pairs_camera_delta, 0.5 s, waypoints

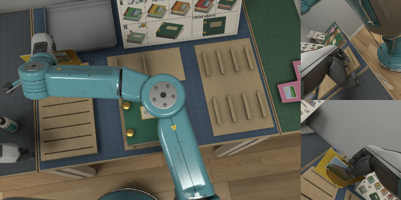R -288 -132 855, -4 7 100, -15 -99 6, 0, tips 15 40 124, 21 53 126, 4 54 125. L -387 174 873, 0 30 95, -99 14 -5, 23, tips 16 -20 106, 17 -73 107, 6 -44 74. Base. Camera 979, 0 -30 -95

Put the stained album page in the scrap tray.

R: position x=+33 y=-94 z=+52 rotation rx=+26.5 ry=-4.5 rz=+0.9 thumb thumb_x=+6 thumb_y=+41 thumb_z=-25 index index_x=-3 index_y=-29 index_z=-17 middle middle_x=+1 middle_y=-14 middle_z=-8 | L: position x=+0 y=+0 z=+0 grip=+1 thumb thumb_x=+0 thumb_y=+0 thumb_z=+0 index index_x=+0 index_y=+0 index_z=+0 middle middle_x=+0 middle_y=+0 middle_z=+0
